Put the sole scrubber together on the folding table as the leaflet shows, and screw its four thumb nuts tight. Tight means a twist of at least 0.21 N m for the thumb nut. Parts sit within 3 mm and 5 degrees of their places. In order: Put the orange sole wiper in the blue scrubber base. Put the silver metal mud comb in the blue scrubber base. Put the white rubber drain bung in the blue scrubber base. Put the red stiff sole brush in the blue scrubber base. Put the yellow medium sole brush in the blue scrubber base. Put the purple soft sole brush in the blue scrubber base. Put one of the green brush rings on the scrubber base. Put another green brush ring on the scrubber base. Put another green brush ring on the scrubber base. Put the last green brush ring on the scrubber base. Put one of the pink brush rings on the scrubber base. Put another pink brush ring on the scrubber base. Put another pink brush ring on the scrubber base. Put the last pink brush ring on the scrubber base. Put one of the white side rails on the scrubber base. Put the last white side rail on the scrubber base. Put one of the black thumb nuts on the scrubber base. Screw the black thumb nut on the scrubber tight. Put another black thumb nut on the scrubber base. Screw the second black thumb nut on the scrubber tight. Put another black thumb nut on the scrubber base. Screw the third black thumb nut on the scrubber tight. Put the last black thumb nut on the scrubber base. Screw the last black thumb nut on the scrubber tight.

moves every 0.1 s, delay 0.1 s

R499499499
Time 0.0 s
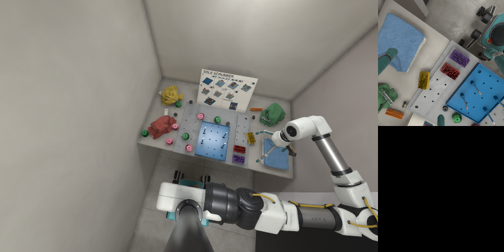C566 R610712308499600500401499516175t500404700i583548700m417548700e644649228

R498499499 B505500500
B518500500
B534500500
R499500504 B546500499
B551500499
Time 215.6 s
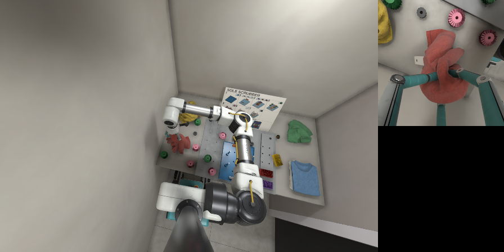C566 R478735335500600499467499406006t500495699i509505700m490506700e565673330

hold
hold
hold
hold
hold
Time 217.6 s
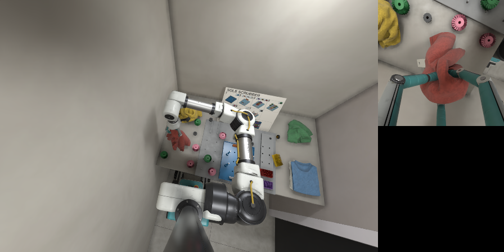C566 R480726340500600499467499406006t500495699i509505700m490506700e566666331

R503483507
R502484507e504483501
R501486505
R501488505
R500490504
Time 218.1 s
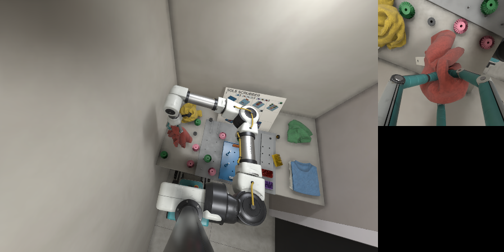C566 R482720343500600499467499406006t500495699i509505700m490506700e568660331

R500492503
R499494502
R499496501
hold
hold
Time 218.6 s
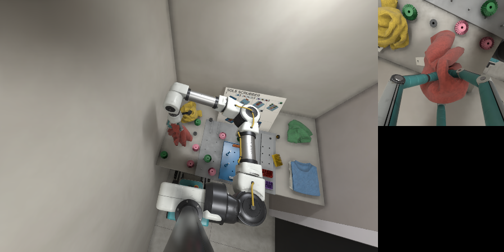C566 R482718344500600499467499406006t500495699i509505700m490506700e568658331

hold
hold
hold
hold
hold
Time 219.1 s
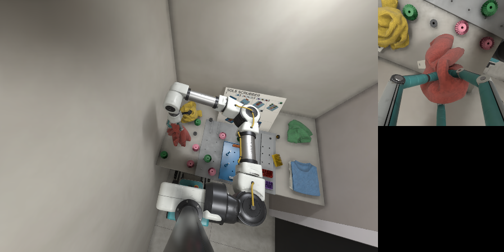C566 R482718344500600499467499406006t500495699i509505700m490506700e567658331

hold
hold
hold
hold
hold
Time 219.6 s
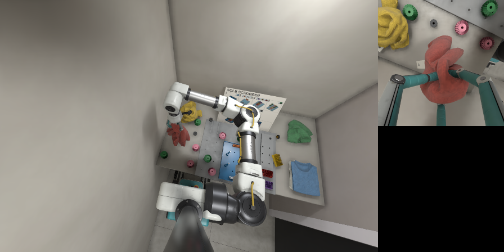C566 R482718344500600499467499406006t500495699i509505700m490506700e567658331

hold
hold
R499500496
R499501493
R499503488
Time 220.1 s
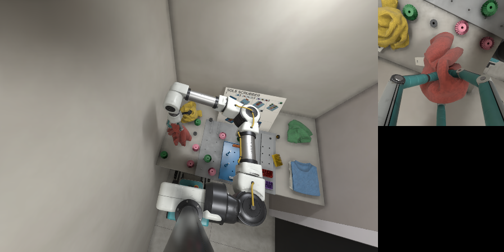C566 R482718344500600499467499406006t500495699i509505700m490506700e568659331

R500504485
R500506482
R500507480
R500507479
R500507479
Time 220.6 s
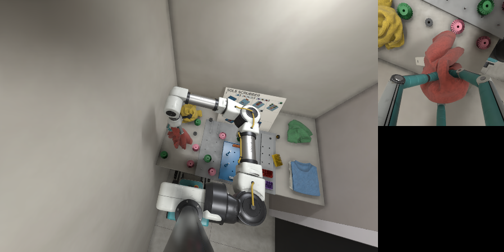C566 R482720339500600499467499406006t500495699i509505700m490506700e568660331

R500507480
R500506483
R500505485
R500504488
R499503490
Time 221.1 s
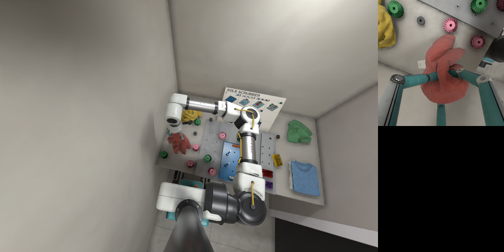C566 R483723331500600499467499406006t500495699i509505700m490506700e569662331

R499501493
R498500495
hold
hold
hold
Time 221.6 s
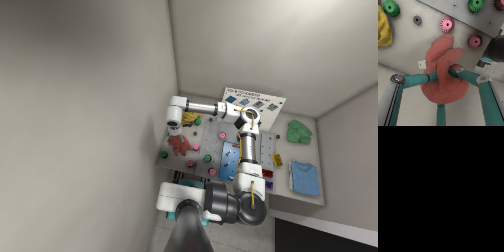C566 R483724329500600499467499406006t500495699i509505700m490506700e569663331

hold
hold
hold
hold
hold
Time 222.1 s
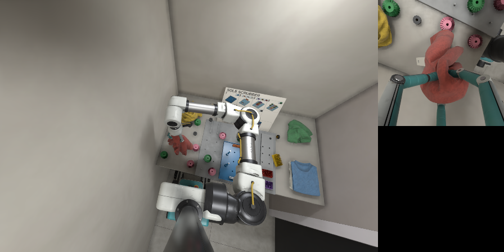C566 R483724329500600499467499406006t500495699i509505700m490506700e569663331

hold
hold
hold
hold
hold
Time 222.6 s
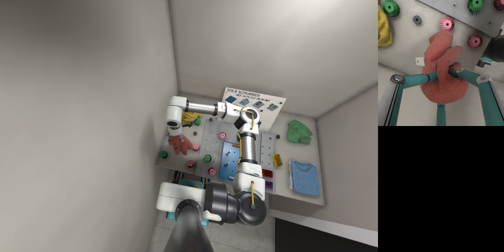C566 R483724329500600499467499406006t500495699i509505700m490506700e569663331

hold
hold
hold
hold
hold
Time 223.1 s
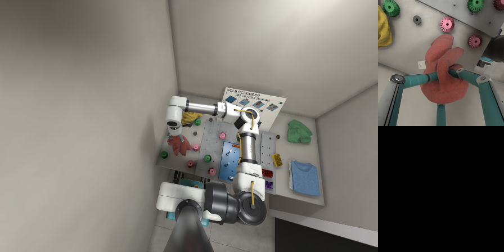C566 R483724329500600499467499406006t500495699i509505700m490506700e569663331

hold
hold
hold
hold
hold
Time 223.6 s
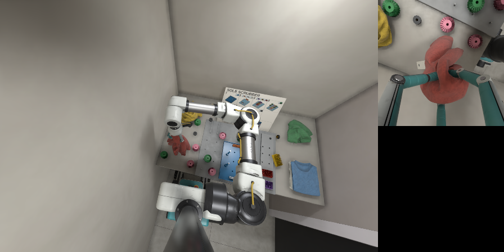C566 R483724329500600499467499406006t500495699i509505700m490506700e569663331

hold
hold
hold
hold
hold
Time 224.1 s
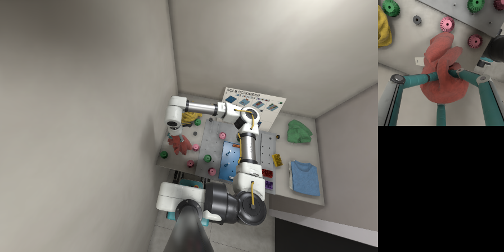C566 R483724329500600499467499406006t500495699i509505700m490506700e569663331

hold
hold
hold
hold
hold
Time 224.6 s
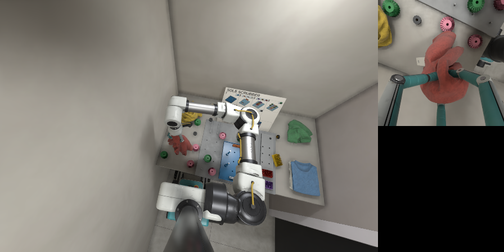C566 R483724329500600499467499406006t500495699i509505700m490506700e569663331

hold
hold
hold
hold
hold
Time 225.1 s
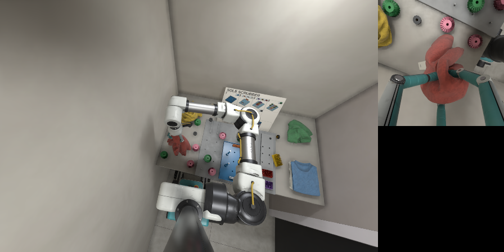C566 R483724329500600499467499406006t500495699i509505700m490506700e569663331

hold
hold
hold
hold
hold
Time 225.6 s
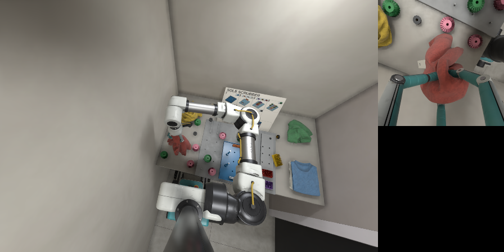C566 R483724329500600499467499406006t500495699i509505700m490506700e569663331

hold
hold
hold
hold
hold
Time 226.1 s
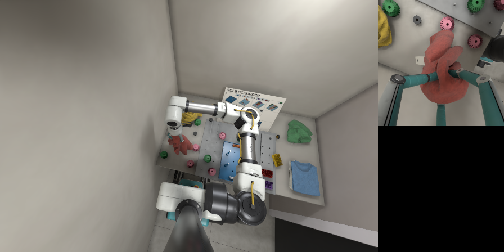C566 R483724329500600499467499406006t500495699i509505700m490506700e569663331

hold
hold
hold
hold
hold
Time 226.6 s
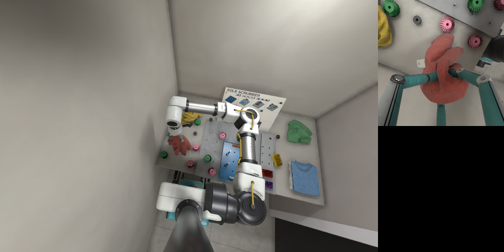C566 R483724329500600499467499406006t500495699i509505700m490506700e569663331

hold
hold
hold
hold
hold
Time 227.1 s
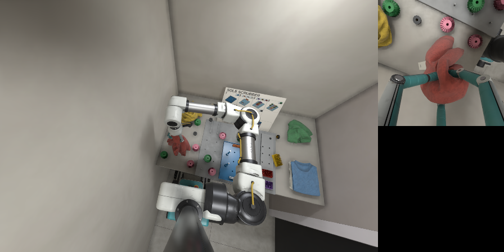C566 R483724329500600499467499406006t500495699i509505700m490506700e569663331

hold
hold
hold
hold
hold
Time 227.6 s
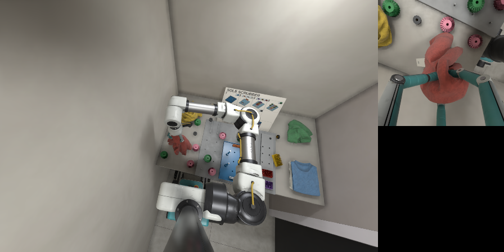C566 R483724329500600499467499406006t500495699i509505700m490506700e569663331

hold
hold
hold
hold
hold
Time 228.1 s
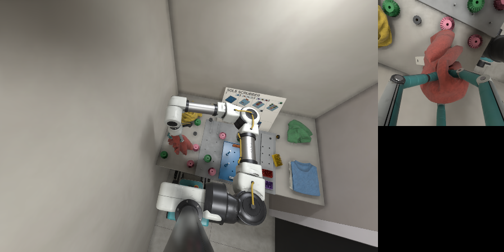C566 R483724329500600499467499406006t500495699i509505700m490506700e569663331

hold
hold
hold
hold
hold
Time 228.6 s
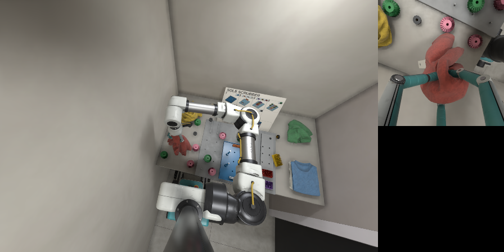C566 R483724329500600499467499406006t500495699i509505700m490506700e569663331

hold
hold
hold
hold
hold
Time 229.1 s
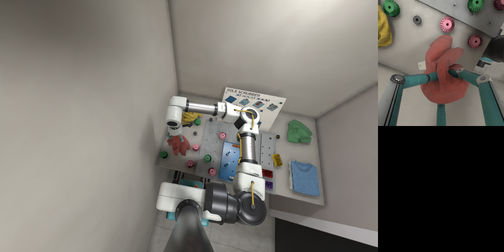C566 R483724329500600499467499406006t500495699i509505700m490506700e569663331

hold
hold
hold
R499500502
R500500505
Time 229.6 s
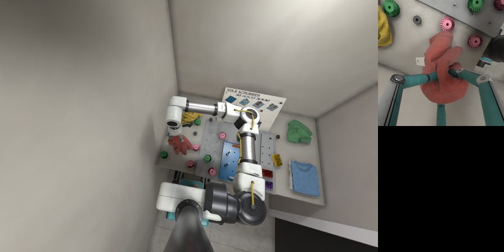C566 R483724329500600499467499406006t500495699i509505700m490506700e569663331

R501500509
R502501513
R502501516
R502502518
R502501519
